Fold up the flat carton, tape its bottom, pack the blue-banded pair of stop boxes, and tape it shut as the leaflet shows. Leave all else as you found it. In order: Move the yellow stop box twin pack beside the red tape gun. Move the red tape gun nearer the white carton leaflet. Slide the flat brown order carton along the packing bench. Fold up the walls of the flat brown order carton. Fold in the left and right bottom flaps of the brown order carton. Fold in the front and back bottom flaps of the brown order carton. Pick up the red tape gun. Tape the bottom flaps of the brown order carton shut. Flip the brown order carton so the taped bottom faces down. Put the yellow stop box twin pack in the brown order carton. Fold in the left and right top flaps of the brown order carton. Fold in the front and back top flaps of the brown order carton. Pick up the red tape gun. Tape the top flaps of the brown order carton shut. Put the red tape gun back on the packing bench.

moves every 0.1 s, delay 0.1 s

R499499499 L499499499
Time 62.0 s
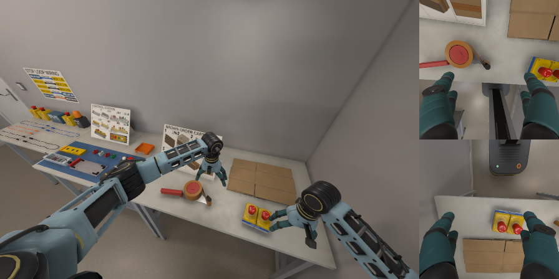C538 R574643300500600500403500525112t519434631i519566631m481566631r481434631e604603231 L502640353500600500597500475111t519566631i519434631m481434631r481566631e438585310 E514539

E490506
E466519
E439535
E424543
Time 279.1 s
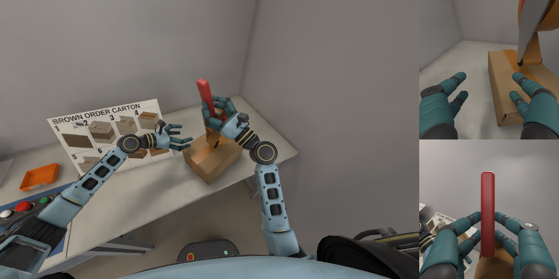C549 R504567349430466563571480567015t519483630i519514630m481514630r481483631e550619245 L470617357575541553558500418076t519546631i519454631m481454631r481546631e398597258 E494550

R552508547486501514500i500459471m500459470r500547461 L495493504
R552509547486501514500 L495492504
R552509547486501515500 L495493505
R552509547486501515500 L495493505
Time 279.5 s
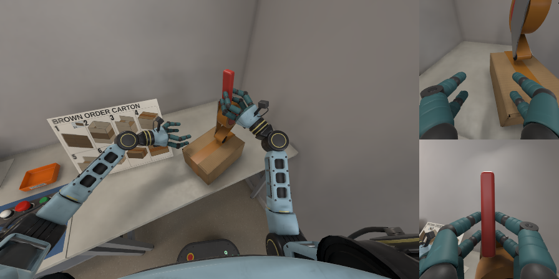C549 R518569362435466568572499569015t519483630i519514630m481514631r481483630e552618253 L469615358575541553558500418076t519546631i519454631m481454631r481546631e397597259 E494550

R551509547486501515500 L495493505
R551508547486501514500i500458469m500458468 L495492504
R551509547486501514500 L495492504
R552509547486501514500 L495493504
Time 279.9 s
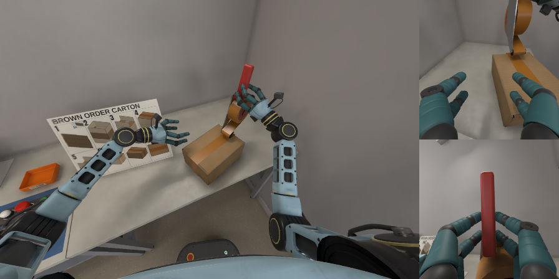C549 R535572377440466573570521568015t519483630i519514630m481515631r481484630e556616263 L467613360575541552558500418076t519546631i519454631m481454631r481546631e397596260 E494550

R552509547486502514500 L495493505
R552508547486502514500 L494493505
R552508547486501514500 L494492505
R549508545486501514500 L494493504
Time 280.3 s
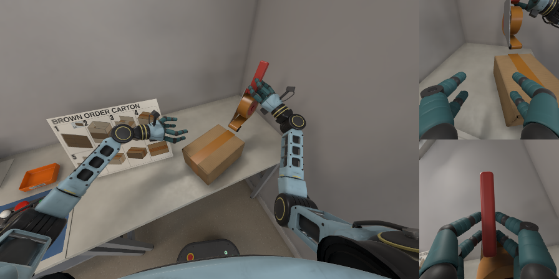C549 R551575392446468578565542563015t519483630i519514630m481515631r481484630e562611275 L465611362575541553558500418076t519546631i519454631m481454631r481546631e397595261 E494550

R536505532489501510500 L496495502
hold
R508500506t499529484r500545463
hold
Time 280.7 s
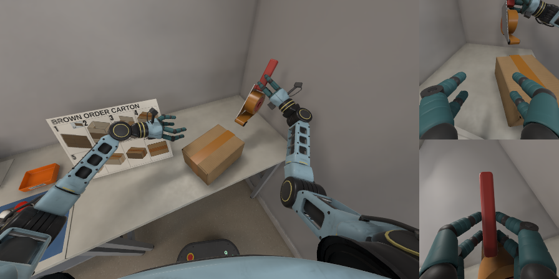C549 R562577402449471581560555558015t519484629i519515631m481516631r481485630e567604284 L464610363575541552558500418076t519546631i519454631m481454631r481546631e397594262 E494550

hold
L500499499
L500488499
R500499498499500501500 L500467499
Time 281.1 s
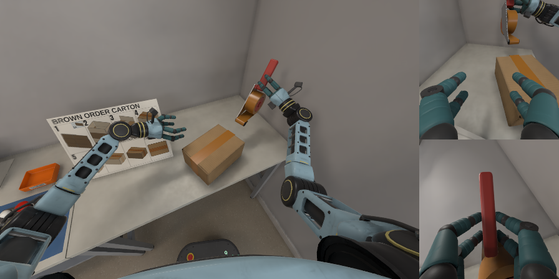C549 R563578403450471582561555557015t518484629i519515631m481516631r481485630e567603285 L464610363575541553558500418076t519546631i519454631m481454631r481546631e397594262 E494550

R500498498 L500458498
L500467498
hold
hold
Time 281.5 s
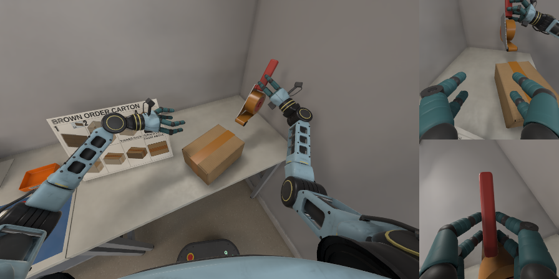C549 R563578403450472582560556557015t518484629i519515631m481516631r481485630e567604285 L464599363575541553558500418076t519546631i519454631m481454631r481546631e395591264 E494550

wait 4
L500499498
L501499498
hold
hold
hold
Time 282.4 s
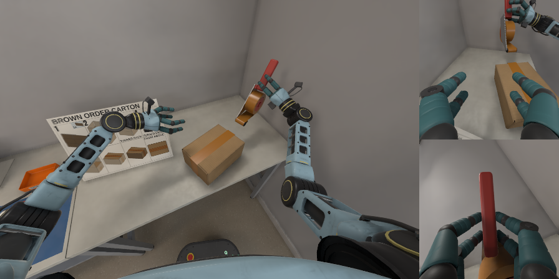C549 R563578403450472582560556556015t518484629i519515631m481516631r481485630e567603285 L464598363575541553558500418076t519546631i519454631m481454631r481546631e395591264 E494550

hold
B500500508
B500500521
Rt500528485i500457468m500456467r500544464 B500500537
B499500550
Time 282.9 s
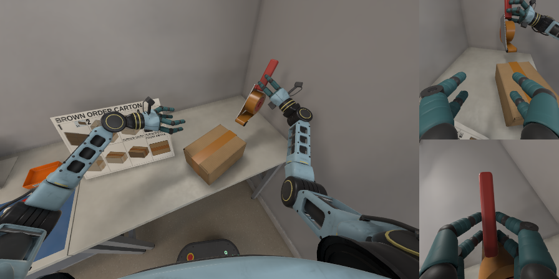C549 R563578403450472582560556557015t518484629i519515631m481516631r481485630e567603285 L464598363575541553558500418076t519546631i519454631m481454631r481546631e395591264 E494550

B499500561
B499500569
B500500573
B500500574
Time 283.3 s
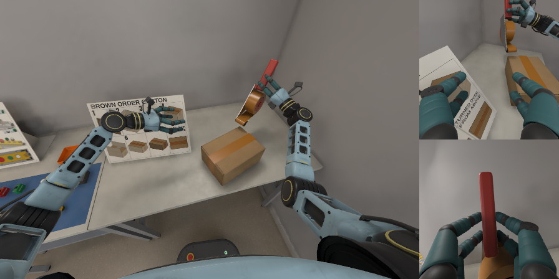C549 R563578403450472582560556557015t518484629i519515631m481516631r481485630e567603285 L464598363575541553558500418076t519546631i519454631m481454631r481546631e395591264 E494550

B499500572
B499500566
B499500556
B500500544
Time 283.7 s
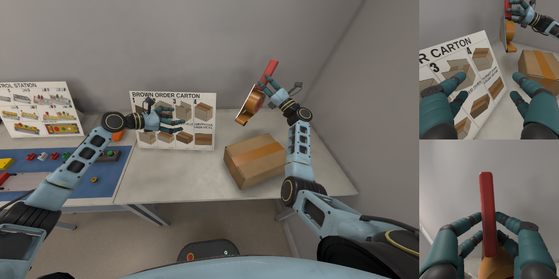C549 R563578403450472582560556557015t518484629i519515631m481516631r481485630e567603285 L464599363575541552558500418076t519546631i519454631m481454631r481546631e395591264 E494550

B500500530
B500500514
hold
hold
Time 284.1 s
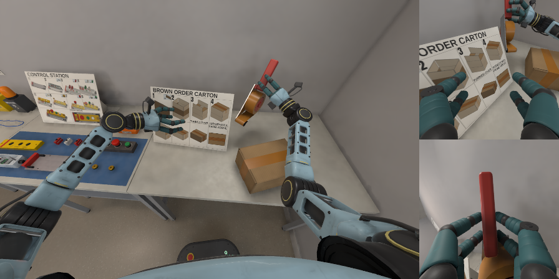C549 R563578403450472582560556556015t518484629i519515631m481516631r481485630e568603285 L464599363575541552558500418076t519546631i519454631m481454631r481546631e396591264 E494550

hold
R499498498
Ri500457467m500456466
hold
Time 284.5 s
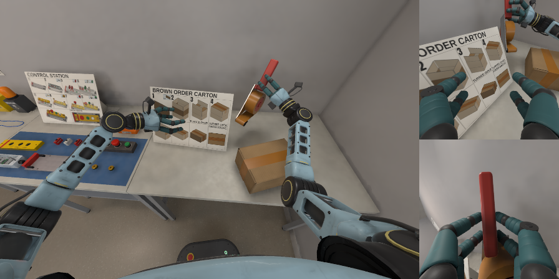C549 R563578403450472582560556557015t518484629i519515631m481516631r481485630e567604285 L464598363575541553558500418076t519546631i519454631m481454631r481546631e395591264 E494550

hold
hold
R487501487497495496500 L499496494499500501500
R474504475494489491500 L498494489499499502500
R463506465492485487500 L497491485498499503500
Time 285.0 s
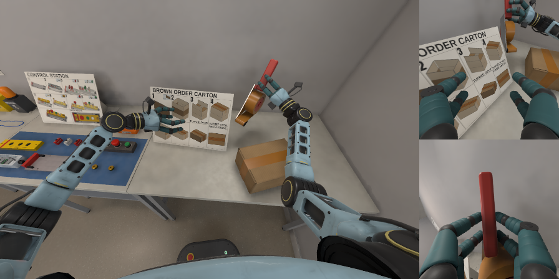C549 R562578402449473581560556557015t518484629i519515631m481516631r481485630e567604284 L464598363575541552558500418076t519546631i519454631m481454631r481546631e395591264 E494550

R459506462491483486500 L498490483498499503500
R458507461490483485500 L497490483498499503500
R458507462490482485500 L498490484497499503500
R458508462490482485500 L497491485497499503500
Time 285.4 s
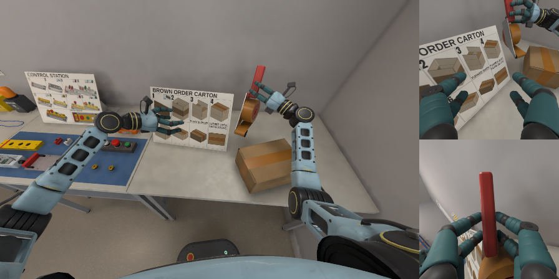C549 R549580392433489574559553561015t518484629i519515631m481516631r481485630e572607278 L463596359572545553559500419076t519546631i519454631m481454631r481546631e392589262 E494550

R458507462490482485500 L497490484497499503500
R457508461490482485500 L497490484498499503500
R457507461491482485500 L498490483498499503500
R458508461491482484500m500455464r500544465 L497490484498500503500
